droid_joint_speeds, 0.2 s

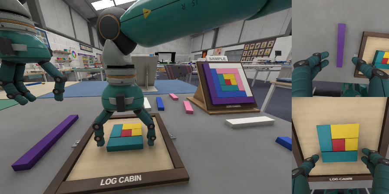R joints 100 20 -87 87 -87 76 -16, 394 84 32, -1 1 -100, 22 -97 -1, 108, tips 0 -63 145, 12 62 147, -12 62 147. L joints 83 85 -69 113 -81 85 -28, 415 317 131, 0 0 -100, 26 -96 0, 57, tips 0 38 145, 12 -36 147, -12 -37 147. Torso joints 481. Base. Camera 201 11 217, 94 11 -33, 11 -99 0

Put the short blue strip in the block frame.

[0.08, 0.04, 0.07, 0.04, 0.08, 0.08, 0.00, 0.14, 0.000, 0.000, 0.000, 0.000, 0.000, 0.000, 0.000, 0.000, 0.000, 0.00, 0.00, 0.00, 0.00, 0.00, 0.00, 0.00, 0.54, 0.000, 0.000, 0.000, 0.000, 0.000, 0.000, 0.000, 0.000, 0.000, 0.000, 0.000, 0.000, 0.00]
